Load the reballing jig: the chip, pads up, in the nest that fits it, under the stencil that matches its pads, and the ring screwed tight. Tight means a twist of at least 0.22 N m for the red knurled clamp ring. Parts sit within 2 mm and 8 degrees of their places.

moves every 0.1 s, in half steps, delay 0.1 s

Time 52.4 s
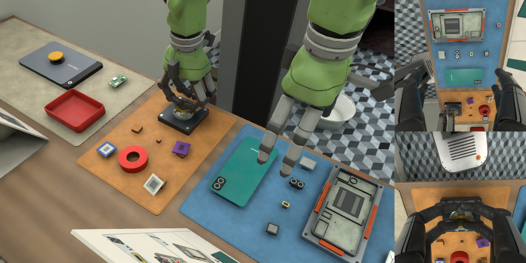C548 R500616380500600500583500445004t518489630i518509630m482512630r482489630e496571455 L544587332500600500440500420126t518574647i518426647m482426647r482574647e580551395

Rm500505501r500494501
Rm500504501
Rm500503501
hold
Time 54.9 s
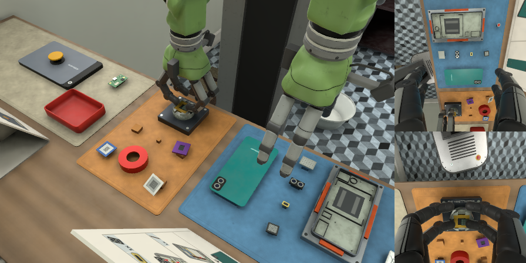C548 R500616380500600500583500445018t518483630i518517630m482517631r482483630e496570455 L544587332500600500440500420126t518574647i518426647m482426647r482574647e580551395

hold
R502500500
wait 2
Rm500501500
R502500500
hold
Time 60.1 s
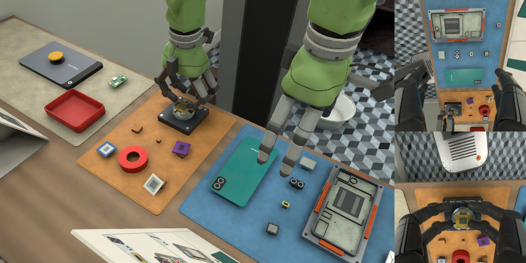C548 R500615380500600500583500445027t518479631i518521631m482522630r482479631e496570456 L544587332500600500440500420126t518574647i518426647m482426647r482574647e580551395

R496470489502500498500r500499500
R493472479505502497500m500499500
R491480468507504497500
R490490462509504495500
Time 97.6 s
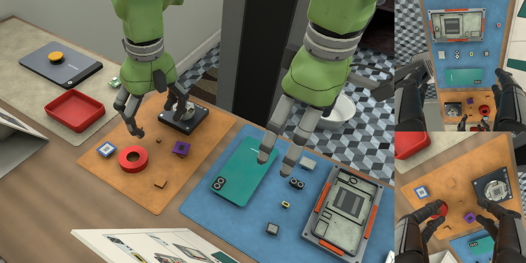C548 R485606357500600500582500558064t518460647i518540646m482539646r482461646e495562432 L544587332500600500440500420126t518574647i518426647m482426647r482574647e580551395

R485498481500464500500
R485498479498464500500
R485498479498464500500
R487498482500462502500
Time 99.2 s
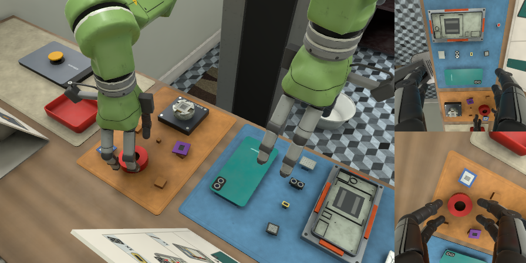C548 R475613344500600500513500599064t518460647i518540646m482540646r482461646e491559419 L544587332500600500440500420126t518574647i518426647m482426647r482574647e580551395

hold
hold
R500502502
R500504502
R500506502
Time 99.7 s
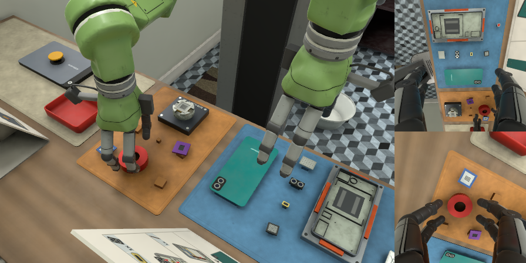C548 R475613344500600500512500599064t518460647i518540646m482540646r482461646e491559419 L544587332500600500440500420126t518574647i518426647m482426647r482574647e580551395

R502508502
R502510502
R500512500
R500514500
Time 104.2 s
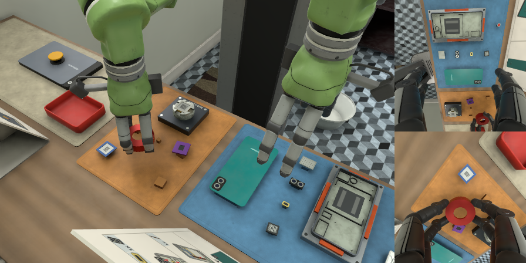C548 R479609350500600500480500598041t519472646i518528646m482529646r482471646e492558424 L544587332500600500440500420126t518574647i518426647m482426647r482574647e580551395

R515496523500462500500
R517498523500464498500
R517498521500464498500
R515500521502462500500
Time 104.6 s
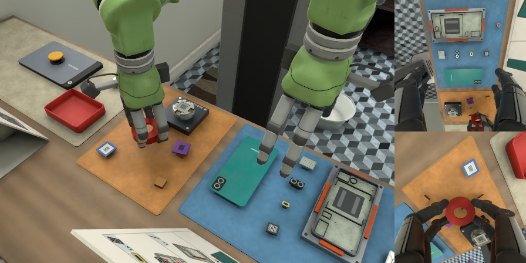C548 R482609354500600499455501589041t519472646i518528646m482529646r482471646e494557429 L544587332500600500440500420126t518574647i518426647m482426647r482574647e580551395

R513496520500462500500
R515498523500462500500
R515498523500462500500
R517500523500462500500
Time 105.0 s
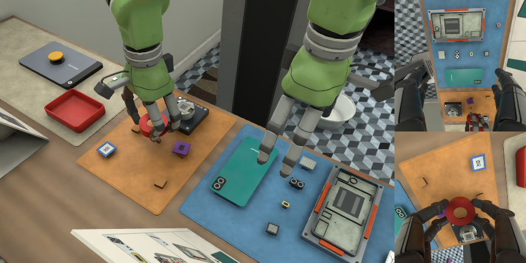C548 R484608357500600500435500576041t519472646i518528646m482529646r482471646e495556433 L544587332500600500440500420126t518574647i518426647m482426647r482574647e580551395

R515498521500464500500
R515498521500464500500
R515496521500464500500
R517498521500462500500
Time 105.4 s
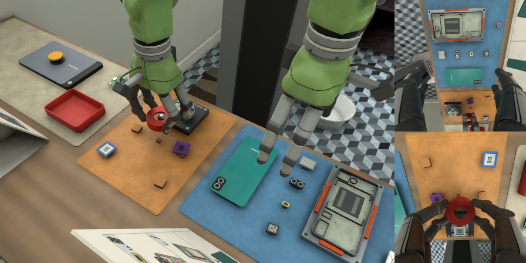C548 R488608362500600499415500553041t519472646i518528646m482529646r482471646e495555438 L544587332500600500440500420126t518574647i518426647m482426647r482574647e580551395

R517498521500462500500e503484521 Le500502500
R515498521500462500500
R515498523502464500500
R515498523500464500500e501506518
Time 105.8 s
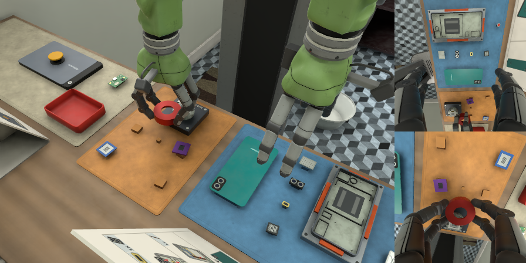C548 R491608366500600499404500528041t519472646i518528646m482529646r482471646e496553442 L544587332500600500440500420126t518574647i518426647m482426647r482574647e580551395

R515496521500462498500e501508518
R515498521500462500500
R515498521500464500500
R516502525500468500500e500504522
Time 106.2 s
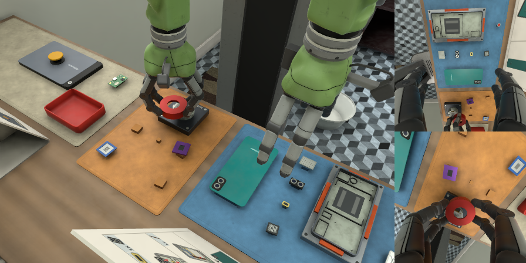C548 R493608369500600500400500505041t519472646i518528646m482529646r482471646e496553446 L544587332500600500440500420126t518574647i518426647m482426647r482574647e580551395

R518504527500472500500e499508522
R516508525500478500500e499506520
R513510518502484498500e499502516
R508512511
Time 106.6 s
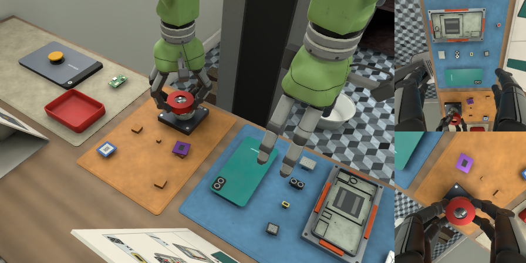C548 R497608374500600499401500483041t519472646i518528646m482529646r482471646e496554451 L544587332500600500440500420126t518574647i518426647m482426647r482574647e580551395

R505510507500498500500t499509498i501486496m501484496r501515497
R501506504i501486496m501484496r501515497
Ri501486497m501484496r501515497
Ri501487497m501484496r501515496
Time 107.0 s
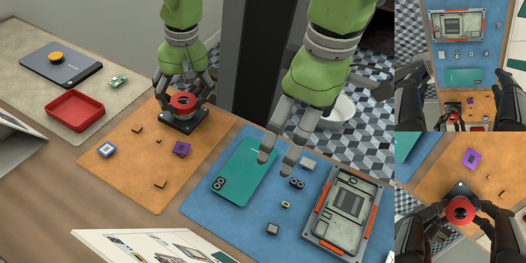C548 R498611376500600500402500478041t519471646i518528646m482529646r482471646e496555452 L544587332500600500440500420126t518574647i518426647m482426647r482574647e580551395

Ri501487497m501484496r501515496
Ri501487497m501484496r501515496
Ri501487497m501484496r501515496
Ri501487497m501484496r501515496
Ri501487496m501484496r501515496
Ri501487496m501484496r501515496
Ri501487497m501484496r501515496
R500500500i501487497m501484496r501515496
R500502500i501487497m501484496r501515496
Ri501487497m501484496r501515496
R502502502i501487497m501484496r501515496
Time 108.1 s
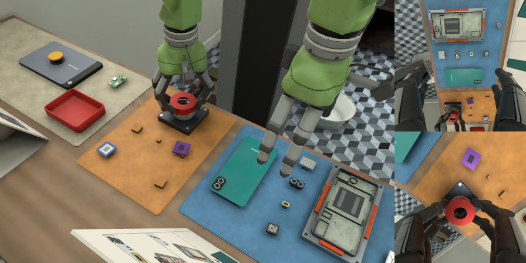C548 R498611376500600500402500478041t518471646i518528646m482529646r482471646e496555452 L544587332500600500440500420126t518574647i518426647m482426647r482574647e580551395

R502502502i501487497m501484496r501515496
R502502502i501487497m501484496r501515496
Ri501487497m501484496r501515496
R500502502i501487497m501484496r501515496
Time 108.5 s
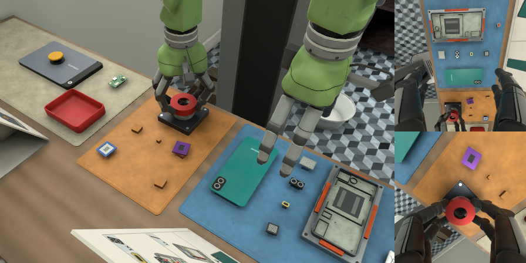C548 R498612376500600500402500478041t518471646i518528646m482529646r482471646e496555452 L544587332500600500440500420126t518574647i518426647m482426647r482574647e580551395

R500502502i501487497m501484496r501515496
R502502502i501487497m501484496r501515496
Ri501487497m501484496r501515496
R500502500i501487497m501484496r501515496
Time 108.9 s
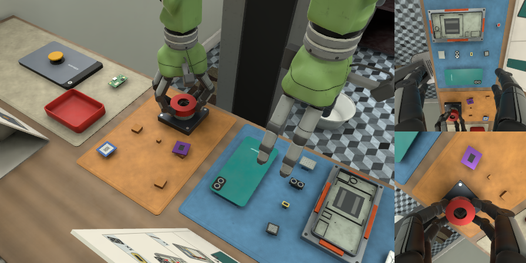C548 R498612376500600500402500478041t518471646i518528646m482529646r482471646e496555452 L544587332500600500440500420126t518574647i518426647m482426647r482574647e580551395

R500502500i501487497m501485496r501515496
R500502502i501487497m501485496r501515496
Ri501487497m501484496r501515496
R502502502i501486497m501484496r501515496
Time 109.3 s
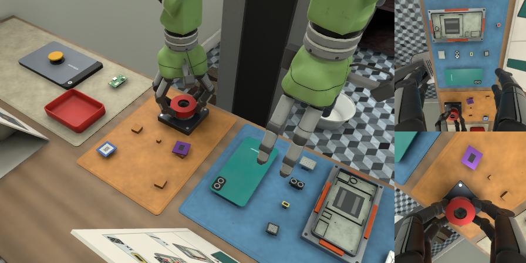C548 R498613376500600500402500478041t518471646i518528646m482529646r482471646e496556452 L544587332500600500440500420126t518574647i518426647m482426647r482574647e580551395

Ri501487497m501484496r501515496
R502502502i501486497m501484496r501515496
Ri501486496m501484496r501515496
R502502502
hold
R502498502
hold
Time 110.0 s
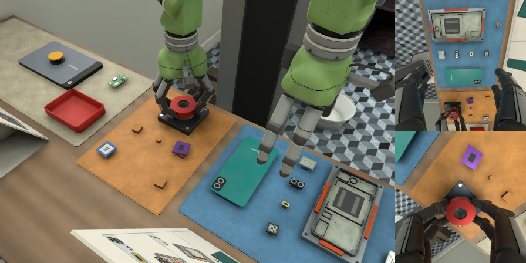C548 R498613376500600500402500478041t518472646i518528646m482530646r482471646e496556452 L544587332500600500440500420126t518574647i518426647m482426647r482574647e580551395

hold
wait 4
R500500502
R500502500
R500502500500520500500
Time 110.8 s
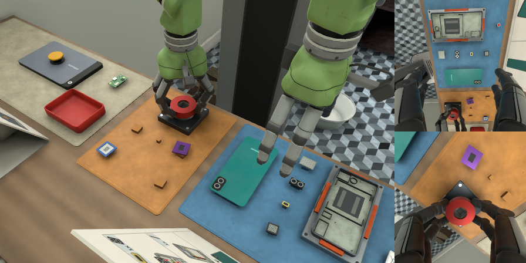C548 R498613376500600500402500478041t518472646i518528646m482529646r482471646e496556452 L544587332500600500440500420126t518574647i518426647m482426647r482574647e580551395

R500502502500548500500
R500502502500568500500
R500502502500574500500
R502502502500574500500
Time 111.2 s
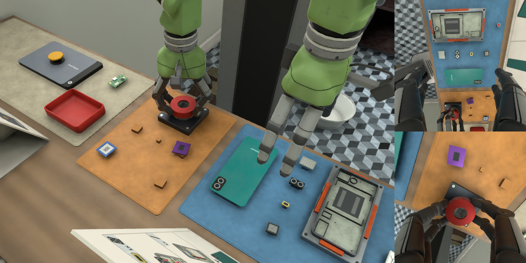C548 R498613376501600500400501506040t518472646i518528646m482529646r482471646e496557452 L544587332500600500440500420126t518574647i518426647m482426647r482574647e580551395

R502502502500574500500
R502500502500574500500
R502500500500574500500
R502502500500574500500
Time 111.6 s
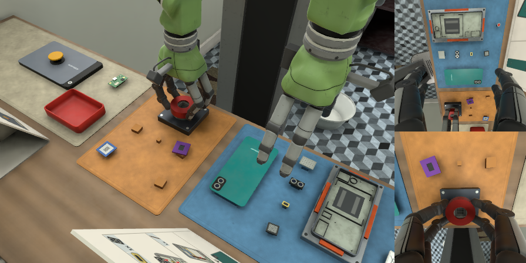C548 R498613376500600500420501561041t518472646i518528646m482530646r482471646e496560452 L544587332500600500440500420126t518574647i518426647m482426647r482574647e580551395

R502500500500574500500
R502500500500574500500
R502500500500574500500
R502500500500574500500
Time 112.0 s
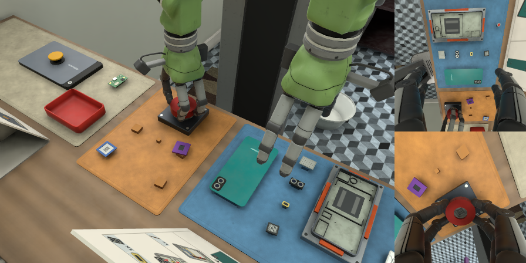C548 R498613376500600499462501592041t518472646i518528646m482530646r482471646e496562452 L544587332500600500440500420126t518574647i518426647m482426647r482574647e580551395

R502502500500572500500
R502500500500572500500
R502500500500574500500
R502500500500574500500
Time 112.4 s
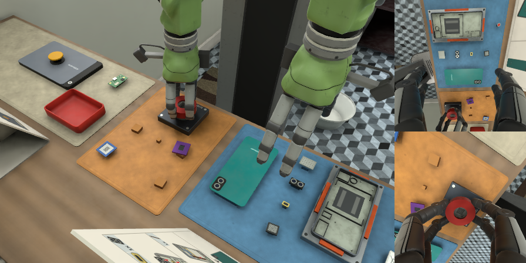C548 R498614376500600499512501599041t518472646i518528646m482530646r482471646e496565452 L544587332500600500440500420126t518574647i518426647m482426647r482574647e580551395

R502500500500574500500
R502500500500574500500
R502500500500574500500
R502502498500574500500
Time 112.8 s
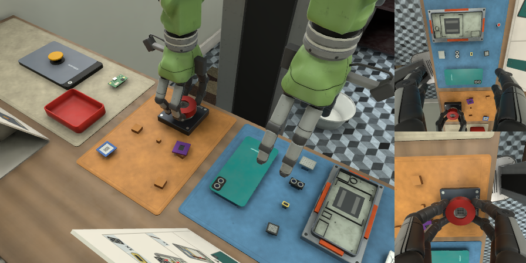C548 R498614376500600500561500580041t518472646i518528646m482530646r482471646e496567451 L544587332500600500440500420126t518574647i518426647m482426647r482574647e580551395

R502500498500574500500
R502500498500574500500
R502500498500574500500
R502500498500574500500
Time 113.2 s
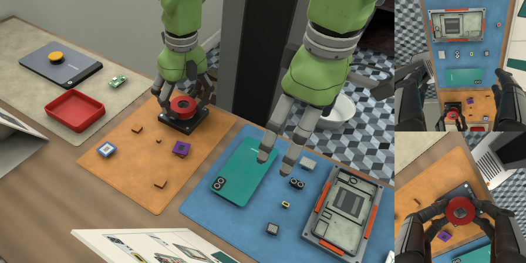C548 R498614376500600500592500538041t518472646i518528646m482529646r482471646e496569450 L544587332500600500440500420126t518574647i518426647m482426647r482574647e580551395

R502500498500574500500
R500500498500572500500
R500500498498574500500
R500500498498574500500
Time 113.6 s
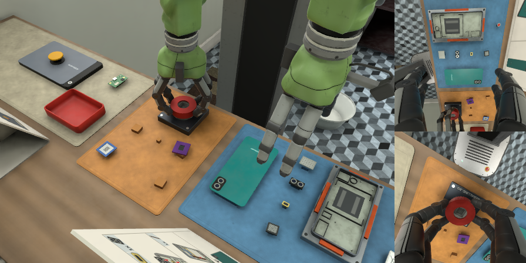C548 R498614376500600500599500488041t518472646i518528646m482529646r482471646e496571450 L544587332500600500440500420126t518574647i518426647m482426647r482574647e580551395

R500500498500574500500
R500500498500572500500
R500500498500574500500
R500500498500574500500
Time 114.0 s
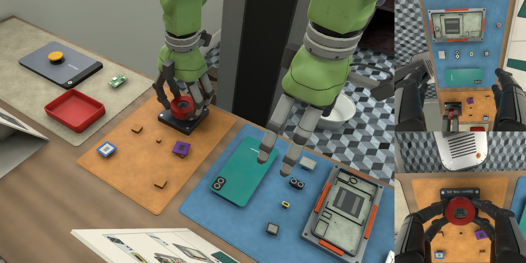C548 R498614376500600500583500445041t518471646i518528646m482529646r482471646e496573449 L544587332500600500440500420126t518574647i518426647m482426647r482574647e580551395

R500500498498574500500
R500500500498574500500
R500500500500574500500
R500500500500574500500
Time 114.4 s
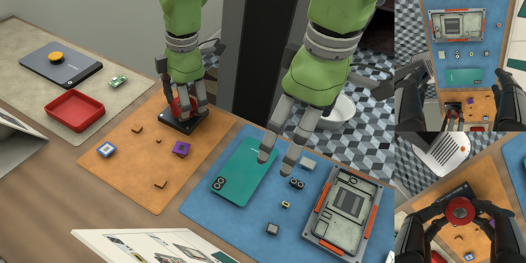C548 R498614375500600500538500408041t518471646i518528646m482529646r482471646e496575449 L544587332500600500440500420126t518574647i518426647m482426647r482574647e580551395

R500500500500572500500
R500500500498572500500
R500500500498572500500
R500500500500554500500
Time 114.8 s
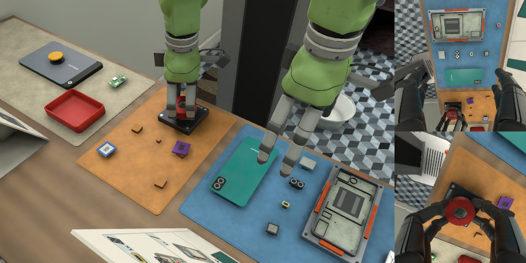C548 R498614375500600500488500401040t518471646i518528646m482529646r482471646e496577448 L544587332500600500440500420126t518574647i518426647m482426647r482574647e580551395

hold
hold
R500500500498500500500
R500500500498520500500
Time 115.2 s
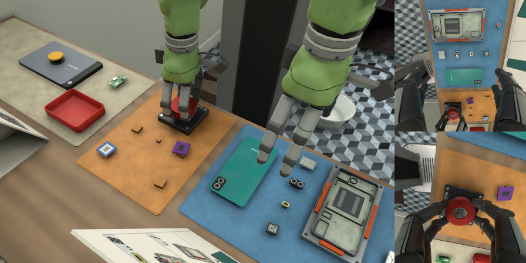C548 R498614375500600500470500405040t518471646i518528646m482529646r482471646e496578448 L544587332500600500440500420126t518574647i518426647m482426647r482574647e580551395

R500500500500548500500
R500500500500566500500
R500500500500572500500
R500498500500554500500
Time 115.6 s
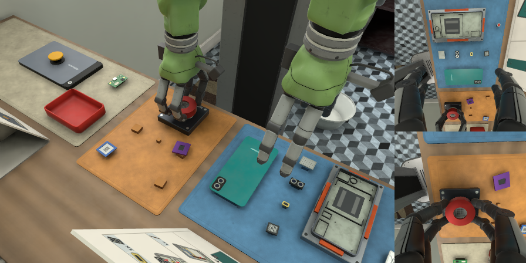C548 R498614375501600500440500420040t518471646i518528646m482529646r482471646e496579447 L544587332500600500440500420126t518574647i518426647m482426647r482574647e580551395

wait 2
Rt500509498i501489498m501486497r501514497
Rt500504499i500495499m500494499r500506499
R500500502t500499500i500501500m500501500r500499500
hold
Rt500498500i500502500m500502500r500499500
Rt500498500i500502500m500502500r500498500
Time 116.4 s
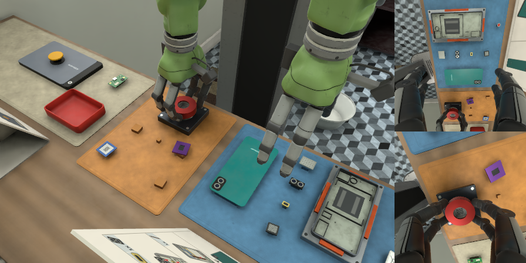C548 R498614375501600500427501432044t519469646i518529646m482531646r482469646e496579447 L544587332500600500440500420126t518574647i518426647m482426647r482574647e580551395

Rt500496500i500504500m500504500r500496500
Rt500493500i500508500m500506500r500493500
hold
Rr500496500
Rm500502500
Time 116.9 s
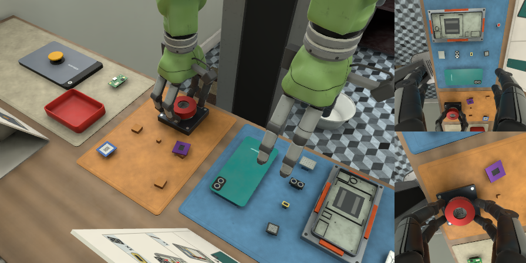C548 R498614375501600500427501432057t519463646i518536646m482536646r482463646e496579447 L544587332500600500440500420126t518574647i518426647m482426647r482574647e580551395

Ri500501500
Ri500501500
Ri500500501
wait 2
R500498500500456502500
R500500502500410502500
R502500502500388500500
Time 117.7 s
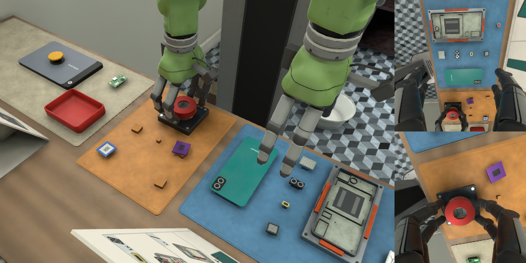C548 R498614375500600500434500425060t519462646i518538647m482537646r482462646e496579447 L544587332500600500440500420126t518574647i518426647m482426647r482574647e580551395

R502498502500386500500
R500498500500386500500
R500500502500386500500
R500500502500386500500
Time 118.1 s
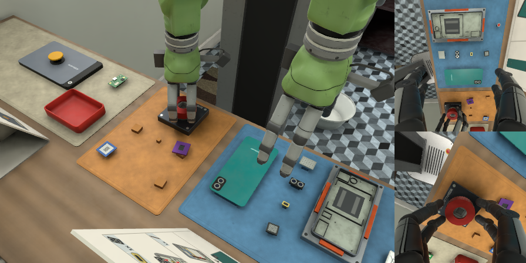C548 R498614375500600500509500400060t519462646i518538647m482538646r482462646e496577448 L544587332500600500440500420126t518574647i518426647m482426647r482574647e580551395

R502498502500386500500
R502498502500386500500
R502498502500386500500
R500500502500386500500
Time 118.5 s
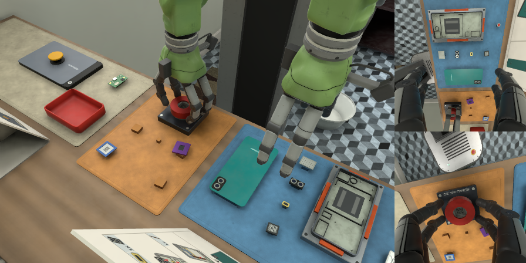C548 R498614375500600500578500438060t519462646i518538647m482538646r482462646e496574449 L544587332500600500440500420126t518574647i518426647m482426647r482574647e580551395

R500500500500386500500
R500500500500386500500
R502498502500386500500
R502498502498386500500
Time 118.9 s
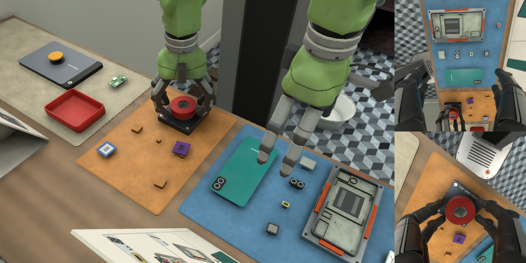C548 R498614375500600500599500515060t519462646i518538647m482538646r482462646e496571449 L544587332500600500440500420126t518574647i518426647m482426647r482574647e580551395

R500498502498386500500
R500500502500386500500
R500498502500386500500
R502498502500386500500
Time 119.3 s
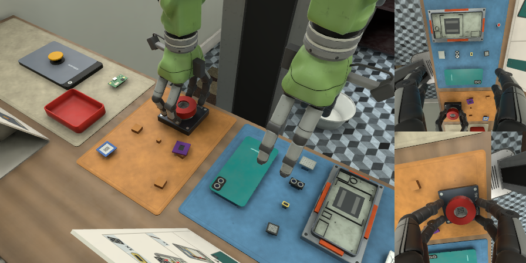C548 R499614375500600500557500582060t519462646i518538647m482538646r482462646e496568450 L544587332500600500440500420126t518574647i518426647m482426647r482574647e580551395

R500500502498386500500
R502500502498386500500
R500498502498386500500
R500498502500386502500
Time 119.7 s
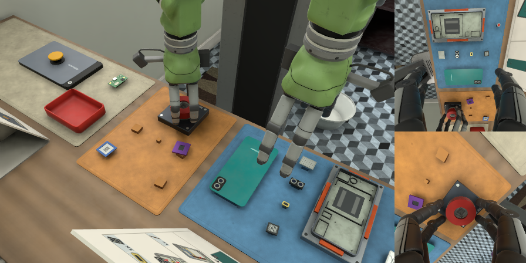C548 R498614376500600500480500598060t519462646i518538647m482538646r482462646e496565451 L544587332500600500440500420126t518574647i518426647m482426647r482574647e580551395

R500498502500384502500
R502500502500386500500
R502498502500386500500
R500498500498386500500
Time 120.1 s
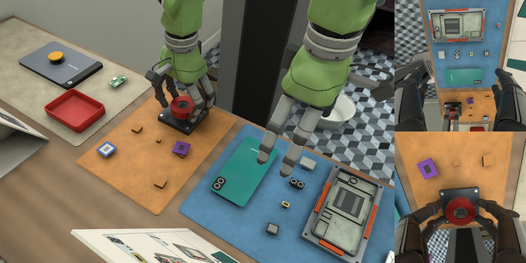C548 R498614376500600500415500552060t519462646i518538647m482538646r482462646e496562452 L544587332500600500440500420126t518574647i518426647m482426647r482574647e580551395

R500498502498386500500
R500500502500386500500
R502500502500394500500
R502500502500430500500
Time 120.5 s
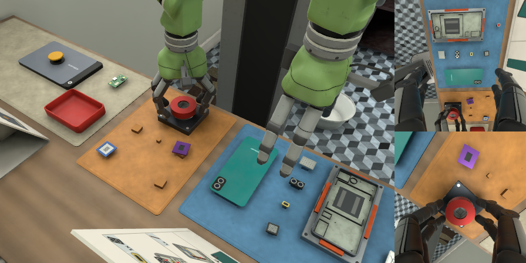C548 R498614376500600500403500474060t519462646i518538647m482538646r482462646e496558452 L544587332500600500440500420126t518574647i518426647m482426647r482574647e580551395

hold
R500498502500496500500
hold
hold
Rt500503500i500497500m500498500r500503500
